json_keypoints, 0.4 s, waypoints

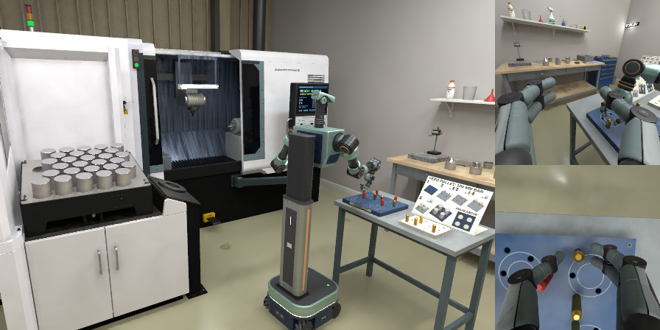R 610 -35 94, 3 31 -95, 100 -1 3, 38, tips 0 -28 146, 12 27 147, -12 27 147. L 558 203 328, 80 -60 0, -59 -80 -1, 66, tips 0 42 145, 12 -41 147, -12 -41 147. Base. Camera -1686 -1492 926, 59 77 -25, 80 -60 2
{"right": {"points": [605.9, -73.2, 208.3, 580.6, -35.1, 93.6, 638.9, -35.9, 95.3], "thumb": [0.0, -28.3, 145.7], "index": [11.5, 26.8, 146.6], "middle": [-11.5, 27.4, 146.9]}, "left": {"points": [461.9, 274.7, 327.2, 532.7, 168.7, 327.2, 583.9, 237.9, 328.3], "thumb": [0.0, 42.4, 145.5], "index": [11.5, -40.6, 146.6], "middle": [-11.5, -40.8, 146.5]}, "base": [0.0, 0.0, 0.000]}

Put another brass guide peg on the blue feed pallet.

{"right": {"points": [566.8, -128.0, 258.3, 555.6, -83.1, 143.9, 610.8, -101.5, 146.1], "thumb": [0.0, -28.1, 145.6], "index": [11.5, 27.2, 147.0], "middle": [-11.5, 27.6, 146.9]}, "left": {"points": [461.5, 275.0, 327.4, 532.1, 168.8, 327.3, 583.7, 238.4, 328.4], "thumb": [0.0, 43.1, 145.2], "index": [11.5, -41.5, 146.5], "middle": [-11.5, -41.3, 146.5]}, "base": [-0.1, -0.1, 0.000]}
